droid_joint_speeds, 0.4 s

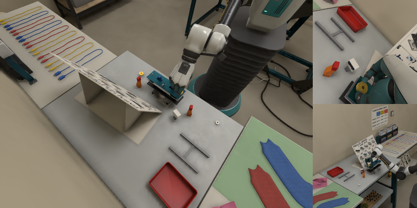R joints 55 3 83 0 -94 3, 660 -257 115, -1 0 -100, 100 -7 -1, 10, tips 16 29 124, 16 64 125, 7 44 67, -10 40 60, -21 40 54. Torso joints 249. Base. Camera 1039 -203 630, -45 -20 -87, -44 90 2

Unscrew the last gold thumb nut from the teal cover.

[0.32, 0.34, -0.51, 1.28, -0.25, -1.50, 1.00, 0.000, -0.017, 0.005, -0.003, 0.013, 0.005, 0.000, 0.000, -0.004, 0.000, 0.002, -0.006, -0.001, 0.002, -0.003, 0.000, 0.000, 0.000, 0.000]
